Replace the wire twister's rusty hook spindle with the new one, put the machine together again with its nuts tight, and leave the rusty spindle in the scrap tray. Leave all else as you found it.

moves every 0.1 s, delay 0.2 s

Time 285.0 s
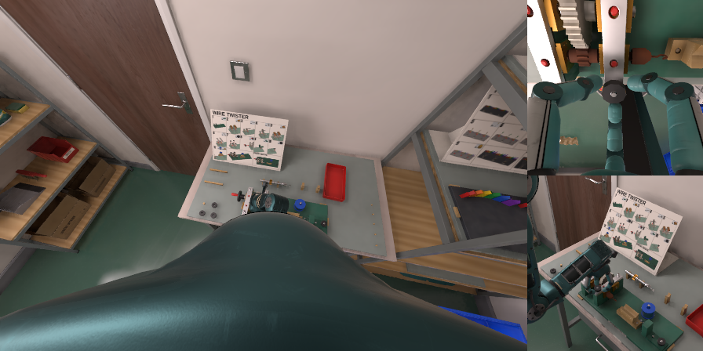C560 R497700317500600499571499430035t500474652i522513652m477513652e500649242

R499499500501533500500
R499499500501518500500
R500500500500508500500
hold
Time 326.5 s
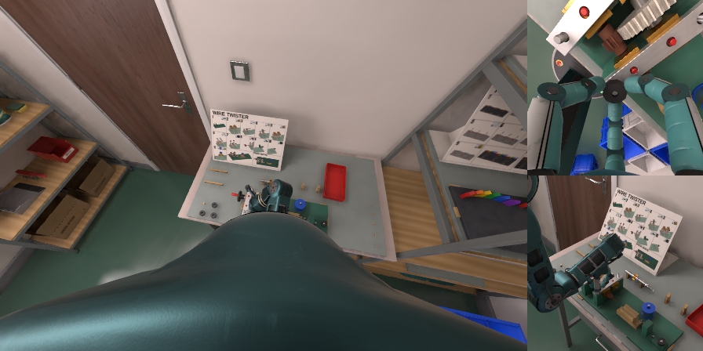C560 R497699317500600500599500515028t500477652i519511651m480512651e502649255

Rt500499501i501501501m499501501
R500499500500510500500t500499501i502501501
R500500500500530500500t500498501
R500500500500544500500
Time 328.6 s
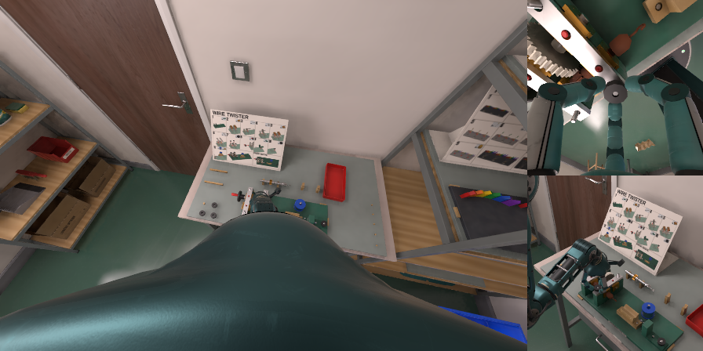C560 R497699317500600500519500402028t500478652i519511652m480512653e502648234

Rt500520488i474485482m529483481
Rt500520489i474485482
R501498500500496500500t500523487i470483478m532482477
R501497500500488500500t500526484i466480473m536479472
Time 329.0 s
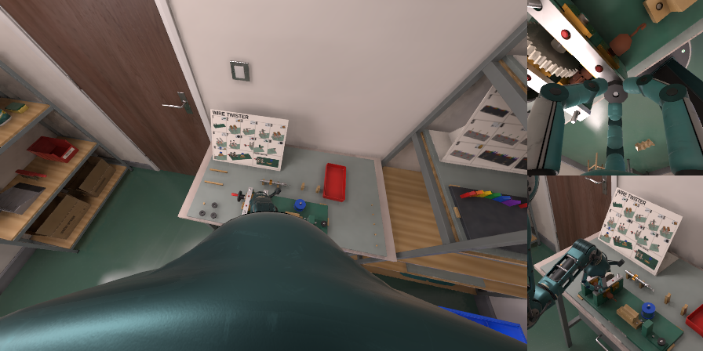C560 R497699317500600500519500402022t500482651i517510651m482510652e502648234

R501497499500477500500t500528482i465480470m537479469
R501496499500464500500i465480471m537479470
R501496499500456500500t500527483m536479471
R501496499500453500500
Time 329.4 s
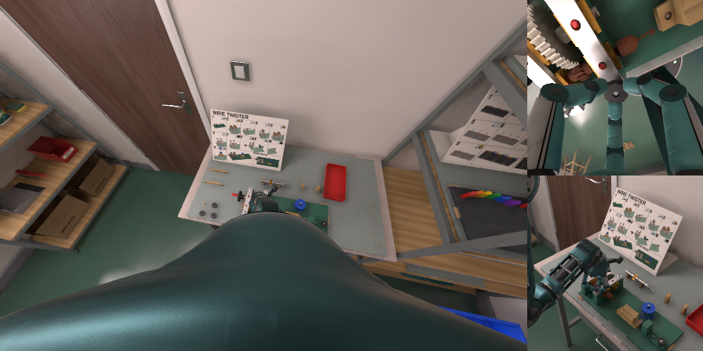C560 R497699316500600499542499409021t500482651i517510651m483510651e501648234

R502497500501452500500
R502497500500452501500
R502498500500453501500
R502499500499453500500t500527483i464479470m536479470
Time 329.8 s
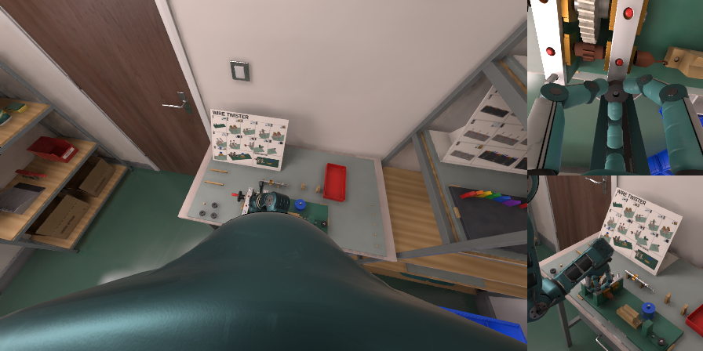C560 R496699317501600500590499457021t500482650i517510651m483510651e501649243

R502499501499463500500
R502499501499482501500
hold
R502500500500499500500
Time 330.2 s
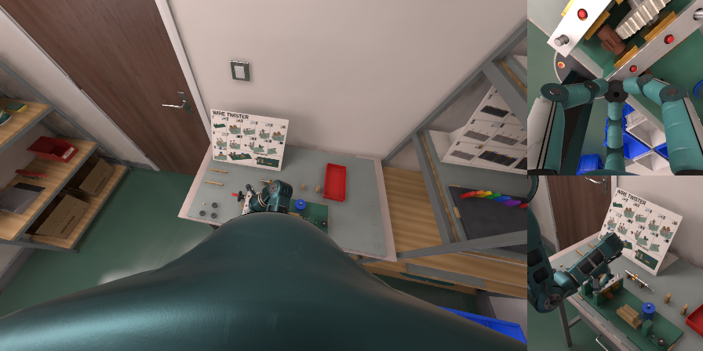C560 R497698316500600500599500514021t500482650i517510651m483510651e503649254

hold
hold
R502497501500503500500
R502493501500506500500
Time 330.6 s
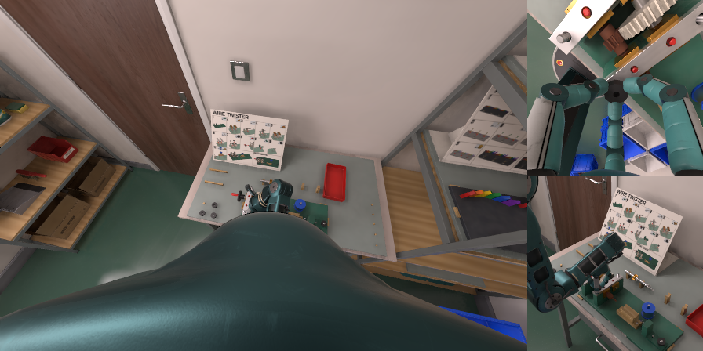C560 R497698317500600500599500516021t500482650i517510651m483510651e503649255

R502490501500508499500
R501488501500510499500
R494488502500510500500
R484489501500507500500i463479469m537480470
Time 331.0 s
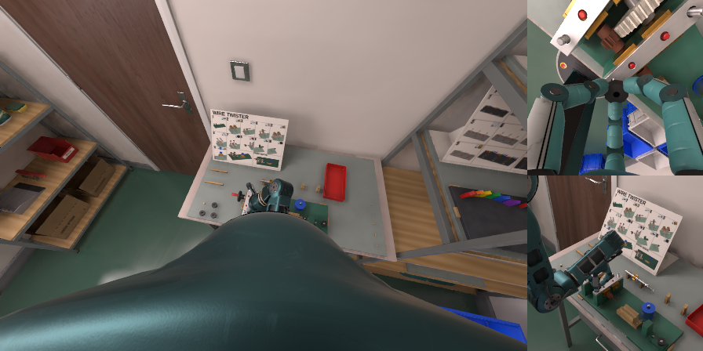C560 R497695317501600500600499506021t500482650i517510651m483510651e502649254

R471492501m537480470
R461497502500499500500i461477466m537480469
R457500502500497501500t500526483m537480468
R457501502500495501500m537480468
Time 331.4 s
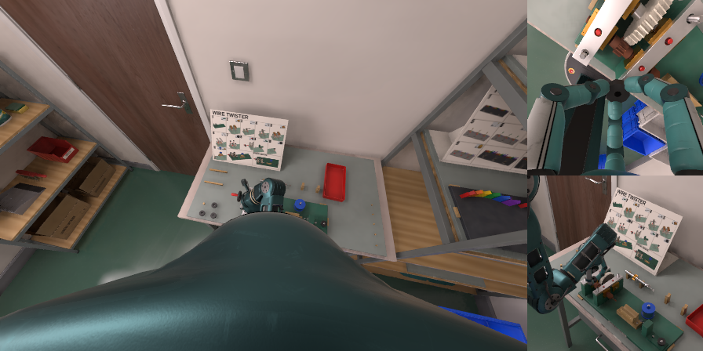C560 R487691317501600500600499498020t500484650i518511651m484509651e502649253

R457503502500494501500m537480468
R458507502500495501500t500527483i460477465m538480468
R461514501500495501500i460477464m539480467
R465521501500495501500m539480467
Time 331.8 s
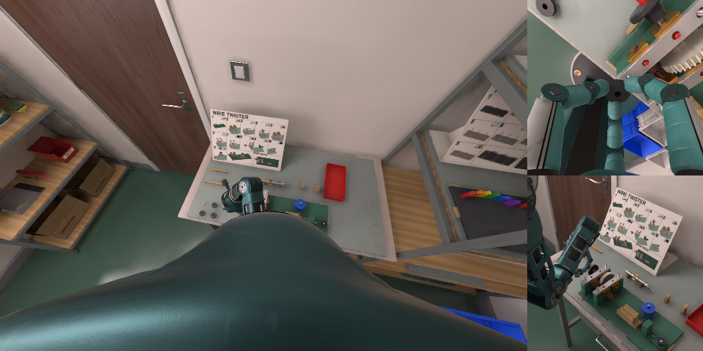C560 R469692318501600499600499505020t500484649i518511651m484509651e500649256

R469527501501496501500m539481467
R473532501501497501500t501527483m538481467
R480537501m538481467
R486538501t501526483m539481467
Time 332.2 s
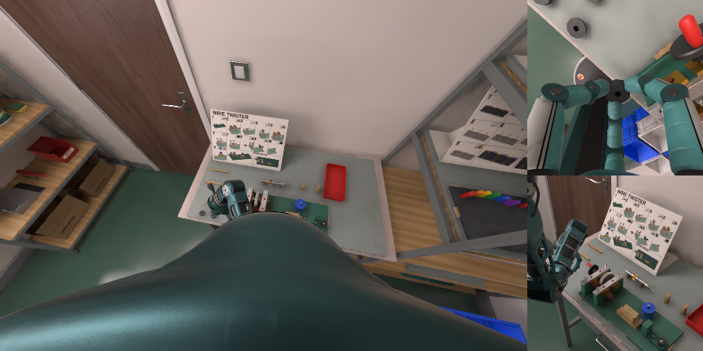C560 R454702318501600500599499512020t500484649i518511651m484509651e498649259

R492533501t501526484m539481468
R496525501t501526484m539482468
R498518501t501527483m539482467
R500514500t501526484m539482468
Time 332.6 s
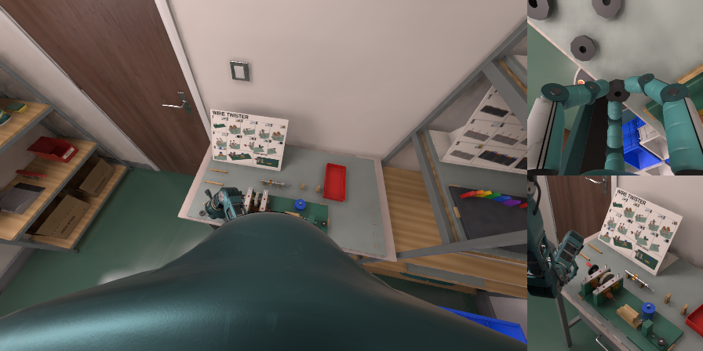C560 R449717318501600500599499512020t500484649i518511651m484509651e495648262

R501510500t501526484m539482468
R501507500t501526484i460477463m539482468
Rt501526484m539482468
R500501500t501526484m539482468
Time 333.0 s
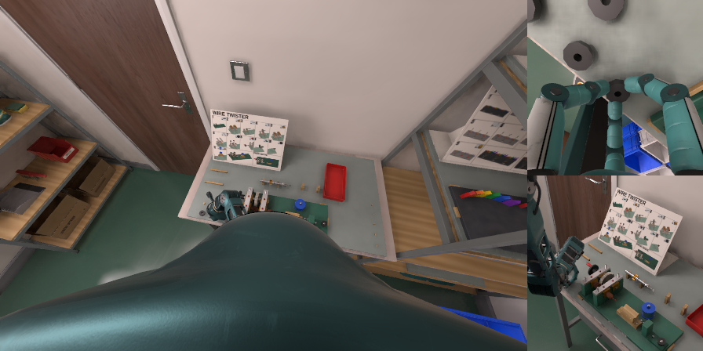C560 R448723318500600500599500512020t500484649i518511651m484509651e495648263

Rt501526484m539483468
Rt501526484m539483468
Rt501520489i467481475m531485478
Rt500507497i487492494m512495495
Rt500499500i500500501m500500501
Rt500499500i501500500m499500500
Rt500499499i501500499m499501499
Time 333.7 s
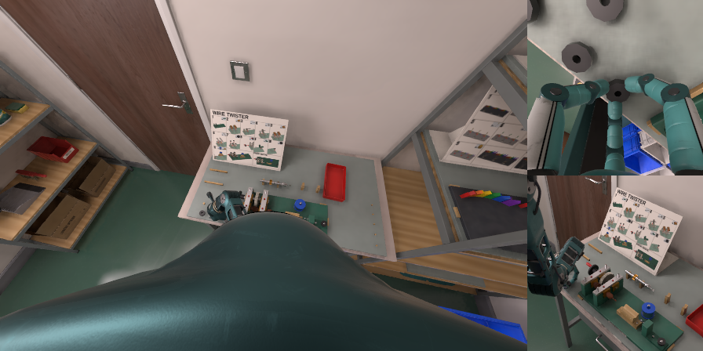C560 R448723318500600500599500512022t500483650i519511652m484509651e495648263

Rt500498500i501500499m499501499
Rt500496499i502501499m497502499
Rt500496500i502501500
Rt500498500m497502500
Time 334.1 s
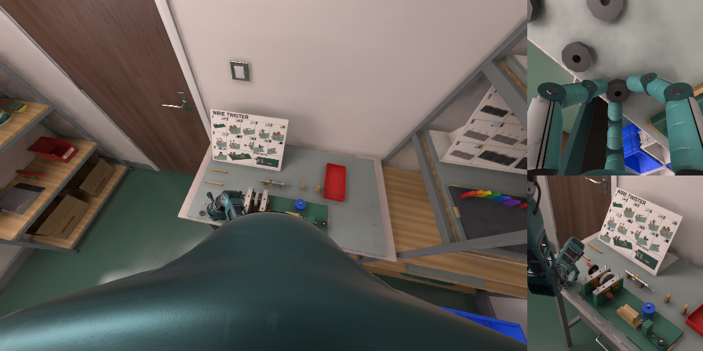C560 R448723318500600500599500512027t500480650i521512652m482511651e495648263

Rt500497502m497502501
R500499500t500496502i501501500m497502501
R500493501t500496502m497502501
R500487501t500497501m498501501
R500490500t500498501i501501501
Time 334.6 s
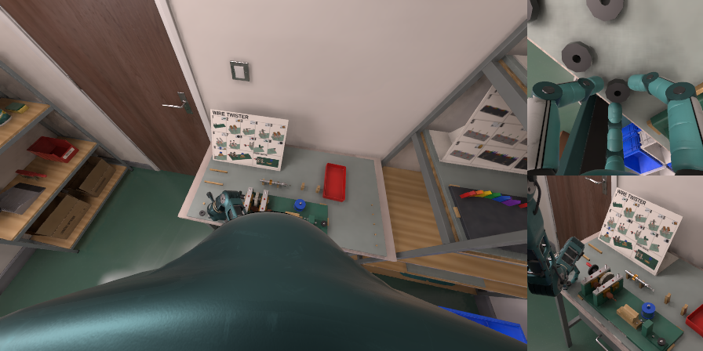C560 R448723318500600500599500512035t500475651i523513652m478513651e495648263

hold
R500500500
hold
R500499500t500497500i502501500m497502500
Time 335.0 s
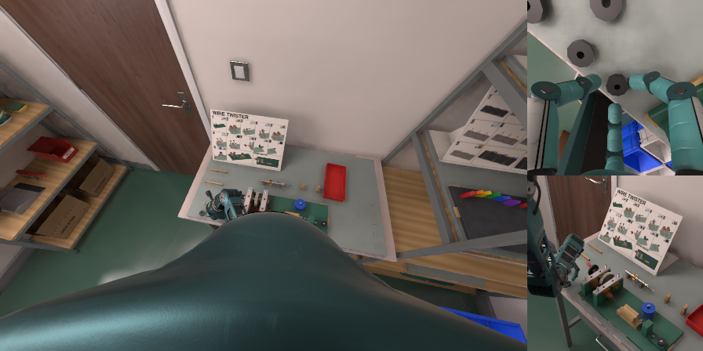C560 R448720318500600500599500512040t500472652i525514653m476514652e495648263

R501492500500503500500t500496500i503502500m496502500
R502483501500507500500t500496500
R504475501500511500500
R506470501500514500500
R507473502500516500500
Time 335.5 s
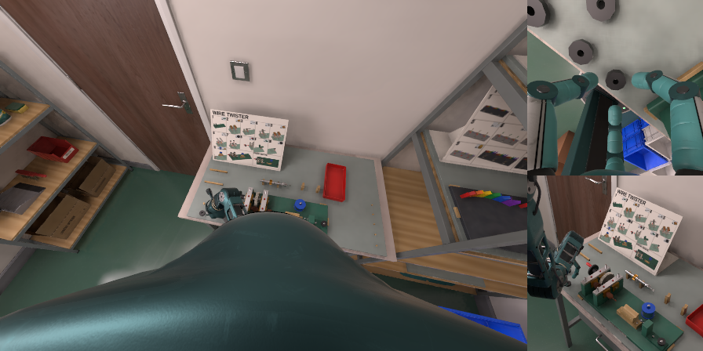C560 R449715319500600500600500505047t500468652i527516653m472516652e496648261

R508477502499516500500
R509480503499516499500
R510482504500516499500
R510483505500515500500
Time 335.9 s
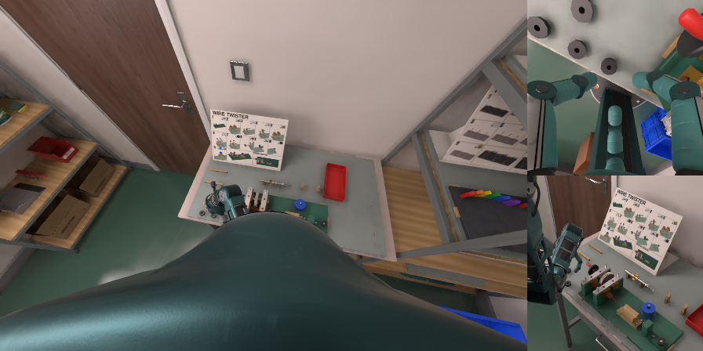C560 R452703320500600499598500482048t500468652i528516653m472516652e498649257

R511483505500515500500
R511486505500516499500
R512489506500516499500
R512493507500515500500
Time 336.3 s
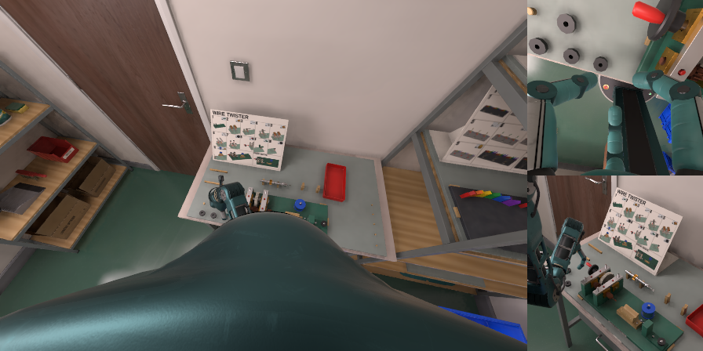C560 R457696322500600500591500459048t500468652i528516653m472516652e499649255

R513495507500515500500
R514497506501516499500
R514499506501516499500
R515500507500516500500
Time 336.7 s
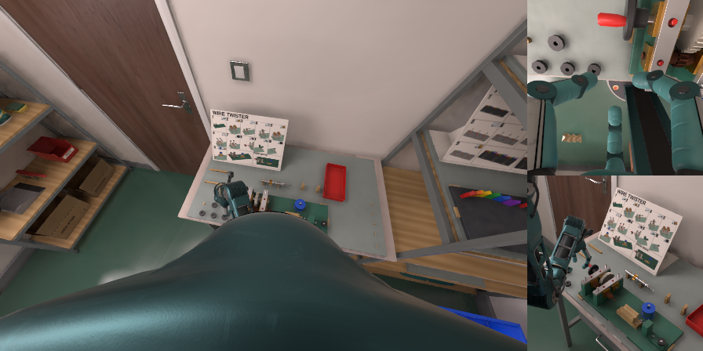C560 R462693325500600499579500439048t500468652i528516653m472516652e500649254

R516500507500515500500
R516500507500515500500
R516501507500516499500
R516505508500516499500
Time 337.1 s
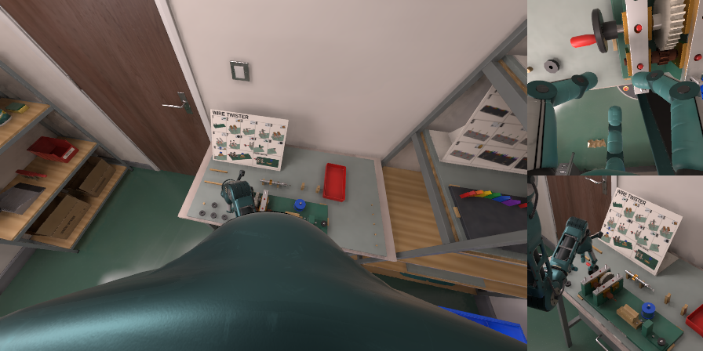C560 R469693328500600500563500422048t500468652i528516653m472516652e500649253

R515510508500515500500
R512514506501511500500
R508516503501507499500
R504511501
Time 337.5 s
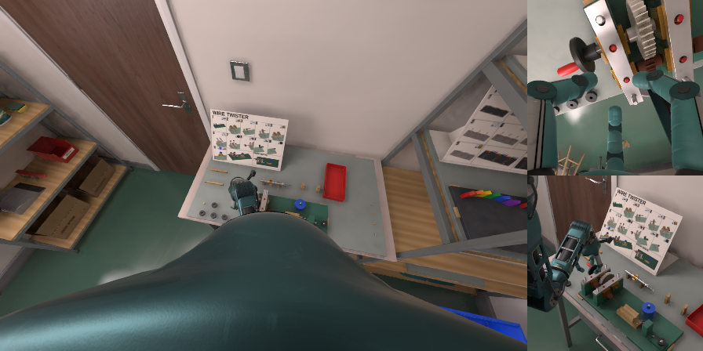C560 R475696331500600499543500410048t500468652i528516653m472516652e501649253

R501504500
R500501500500500500500
R499500500
hold
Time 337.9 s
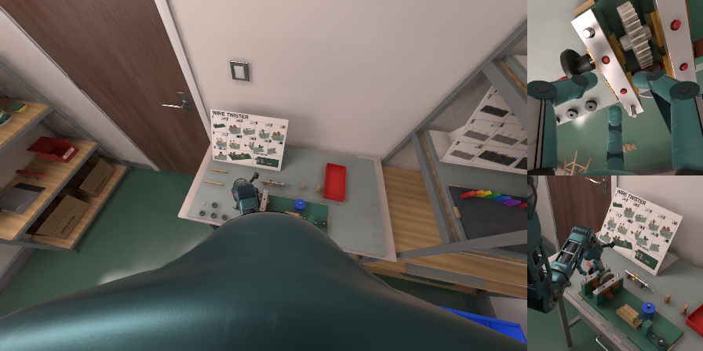C560 R477699332500600500540500408048t500468652i528516653m472516652e501649252

R500500500
R500505500
R500511499
R500511499
R500508500
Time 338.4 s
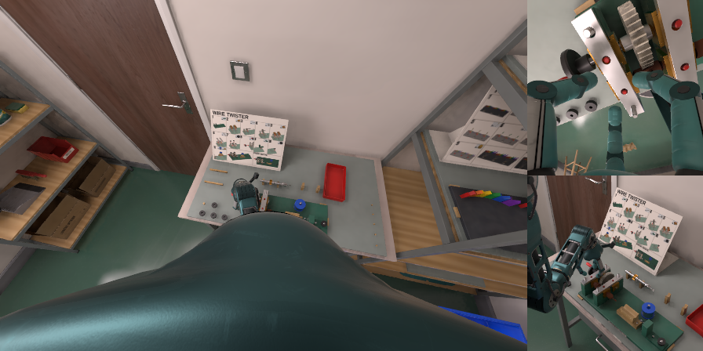C560 R477700332500600500539500408048t500468652i528516653m472516652e501649252

R500504500
hold
Rt500503500i497498500m502499501
Rt500505500i495497500m506496501
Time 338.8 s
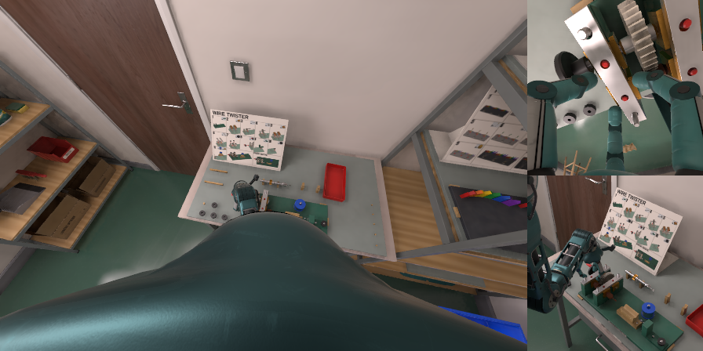C560 R477704332500600500540500408048t500468652i528516653m472516652e501649252

Rt500505500m508495501
Rt500505500i495497500m505497500
Rt500505500i496498500m501500500
Rt500503499i494497498m506497498
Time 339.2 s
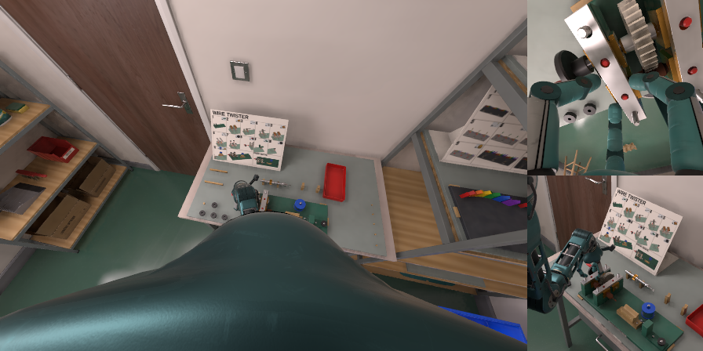C560 R477703332500600500540500408038t500473652i524514653m477513653e501649252

Rt500504498i491495496m509495497
Rt500504498i490494495m510494496
Rt500506498i488493495m511494496
Ri487492494m511494495
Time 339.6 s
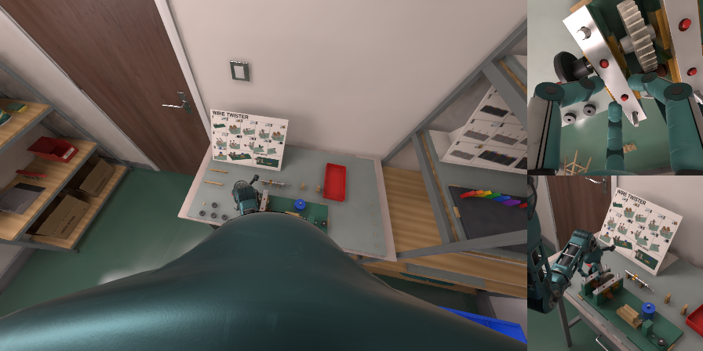C560 R477704332500600500539500408032t500477651i523513653m480512652e501649252

Rt500505498i485492493m512493495
Ri484491493m512493495
Rt500505498i482490492m513493494
Rt500505498i481489491m514493494
R500499501t500506498i480489490m515492493
R500496501i479488489m516492492
R500493501t500506497i478488488m517492491
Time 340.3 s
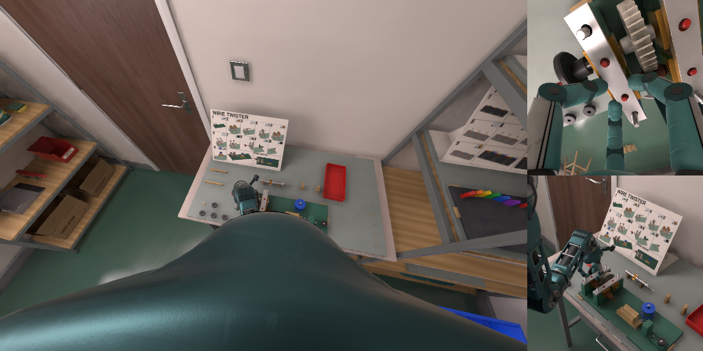C560 R477704332501600500539500408027t500481650i523513653m482510651e501649252

R501491501t500507497i478488489m518492491
R501490500t500505497i479489489m516493492
R500489500t500504498i480489490m514494493
R500489501t500502499i481490491m513495494
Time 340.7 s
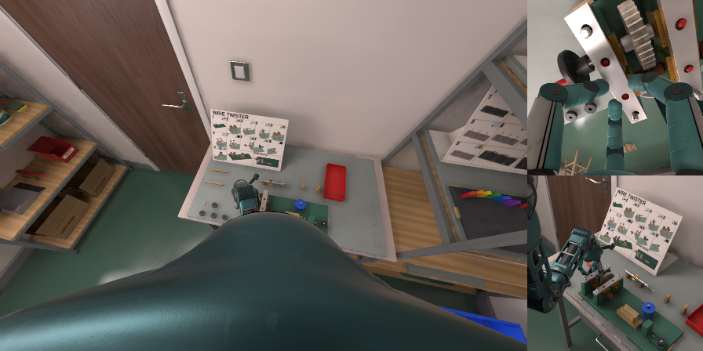C560 R477701332500600500539500408025t500483649i523513653m483510651e501649252

R500490501i481490491m513496494
R500489501500499500500t500502499i482491492m512497495
R500489501t500504498i482490492m512493494
R500493500
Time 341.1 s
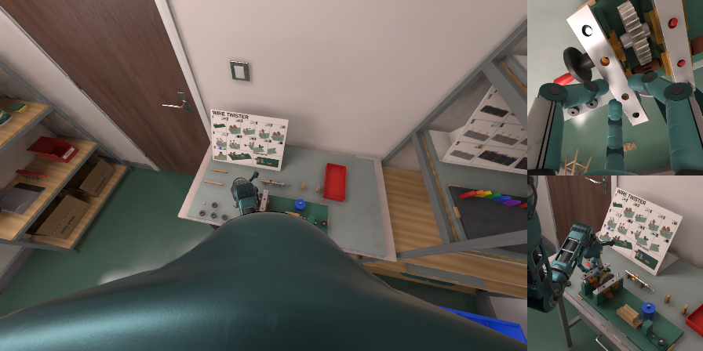C560 R477697332500600500539500408025t500483649i523513653m483510651e501649252

Ri483490492
Rt500491505i497498500m496502502
Ri496498499m495503502
Ri495497499m495503502
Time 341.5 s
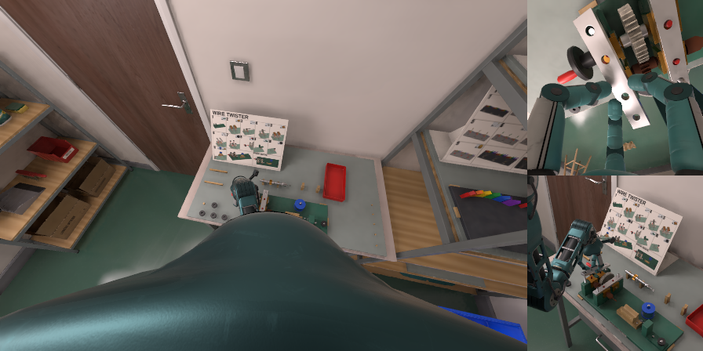C560 R477694332500600500540500408023t500486648i523513653m484509651e501649253

hold
Ri495497499
Ri499500500m501500500
R500501500t500498500i503502500m499500500
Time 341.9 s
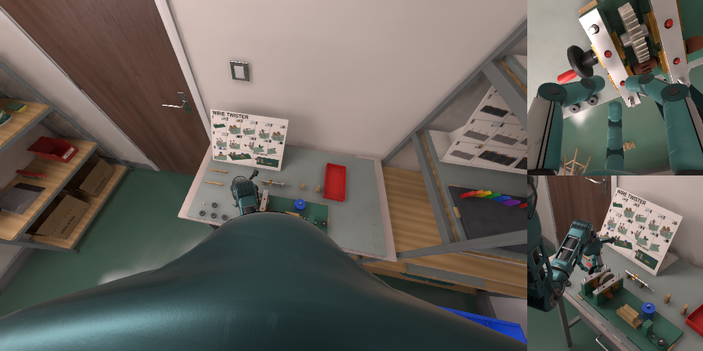C560 R477694332500600500540500408030t500477653i519511652m479512653e501649253

R500507500t500492499i509505500m495503499
R499513500t500492500m494503500
R499516500m495503500
R500517500500501500500t500498500
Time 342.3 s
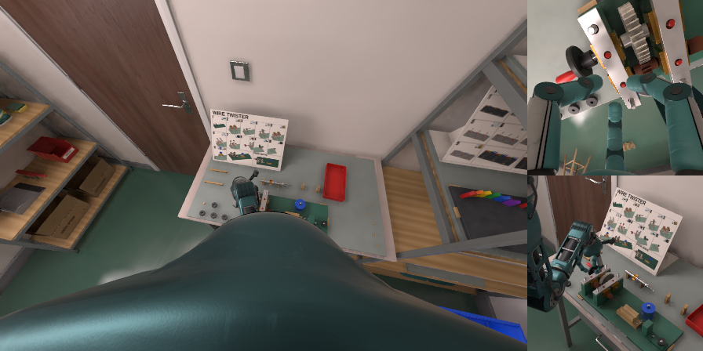C560 R477696332500600500540500408038t500472652i523513652m477514652e501649253

R500514500
R500509500
R500506500
R500504500
